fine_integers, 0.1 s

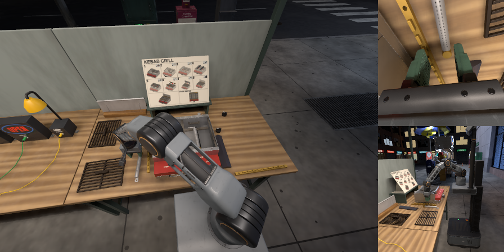R 439 395 102, 0 0 -100, 7 100 0, 40. Base. Head -8 50. Camera 16 156 802, 64 -9 -77, -14 -99 0
43938,39534,10243,-1100,-31355,8,4036,0,0,0,-1423,8733

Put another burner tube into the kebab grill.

44061,39726,6830,-1101,-31386,-84,4014,-10,0,0,-1418,8733
